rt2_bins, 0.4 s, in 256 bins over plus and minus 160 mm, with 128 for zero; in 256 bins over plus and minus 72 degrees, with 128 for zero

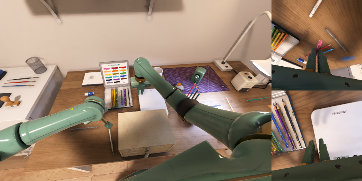R 531 -221 82, 0 0 -100, -24 -97 0, 12. L 469 68 93, 42 16 -89, -32 95 2, 6. Base. Head -22 50. Camera 135 -29 625, 59 -24 -77, -38 -93 0

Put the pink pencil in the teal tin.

0 128 128 128 128 128 128 226 193 95 119 128 128 82 254 128 128 128 128 128
